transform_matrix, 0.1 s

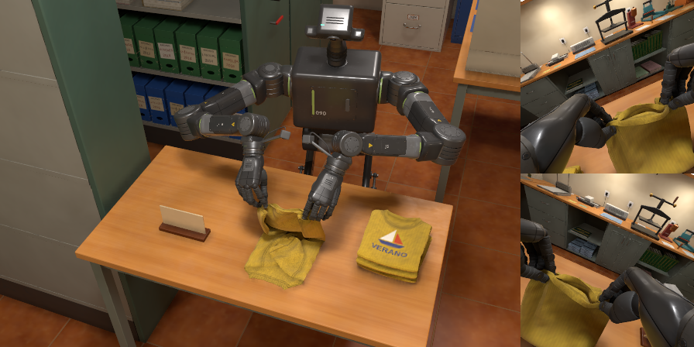R 571 -143 174, 13 27 -95, 98 -18 8, 0, tips 16 39 124, 22 51 126, 2 48 125, -12 47 121, -28 49 110. L 592 -9 173, 4 -30 -95, -99 13 -8, 0, tips 20 -42 124, 22 -57 127, 3 -46 125, -12 -47 121, -28 -49 110. Base. Camera 1717 157 1260, -75 -20 -64, -22 98 -5
right matrix: 0.153 0.980 0.131 0.571 0.944 -0.184 0.273 -0.143 0.292 0.082 -0.953 0.174; gripper: 0.000; thumb: 0.016 0.039 0.124; index: 0.022 0.051 0.126; middle: 0.002 0.048 0.125; ring: -0.012 0.047 0.121; little: -0.028 0.049 0.110
left matrix: -0.148 -0.988 0.041 0.592 -0.945 0.129 -0.300 -0.009 0.291 -0.083 -0.953 0.173; gripper: 0.000; thumb: 0.020 -0.042 0.124; index: 0.022 -0.057 0.127; middle: 0.003 -0.046 0.125; ring: -0.012 -0.047 0.121; little: -0.028 -0.049 0.110
base: 0.000 0.000 0.000

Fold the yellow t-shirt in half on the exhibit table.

right matrix: 0.153 0.979 0.131 0.575 0.944 -0.184 0.273 -0.143 0.292 0.082 -0.953 0.172; gripper: 0.001; thumb: 0.022 0.082 0.097; index: 0.018 0.023 0.111; middle: 0.005 0.037 0.118; little: -0.027 0.049 0.110
left matrix: -0.148 -0.988 0.041 0.596 -0.945 0.129 -0.300 -0.010 0.291 -0.083 -0.953 0.171; thumb: 0.022 -0.082 0.098; index: 0.018 -0.026 0.112; middle: 0.006 -0.036 0.118
